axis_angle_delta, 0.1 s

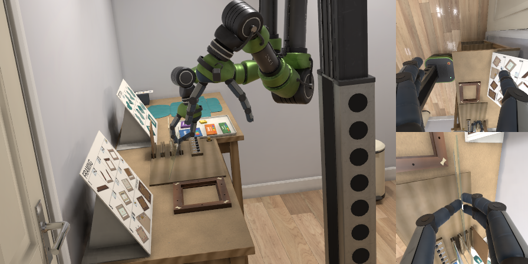R 472 -120 962, 48 -1 -88, 88 1 48, 0, tips 0 -7 144, 12 6 146, -12 6 146. L 358 496 1192, 2 2 -100, 99 -14 2, 126, tips 0 75 145, 12 -74 147, -12 -74 147. Base. Camera 447 1669 1502, -3 -96 -28, -99 6 -11

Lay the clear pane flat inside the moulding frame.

right position: -1.8 4.9 -0.2; rotation: 0.32 -0.95 0.01 0.9; thumb: 0.0 1.3 -0.6; index: 0.0 -1.0 -0.5; middle: 0.0 -1.2 -0.6
left rotation: 0.97 -0.24 -0.01 0.1
base: 0.0 0.0 0.0
